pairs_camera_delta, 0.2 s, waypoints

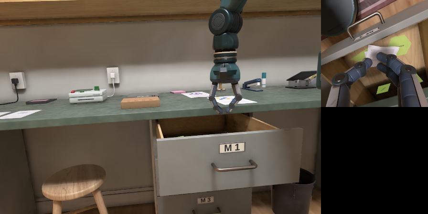R 179 6 560, 5 98 19, -95 -1 30, 6, tips 0 -11 122, 10 10 123, -10 10 123. Camera 336, -5 -98 -18

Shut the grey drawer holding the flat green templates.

position x=+7 y=+8 z=-35 rotation rx=-0.8 ry=-8.3 rz=-2.0 thumb thumb_x=+0 thumb_y=+0 thumb_z=+0 index index_x=+0 index_y=+0 index_z=+0 middle middle_x=+0 middle_y=+0 middle_z=+0
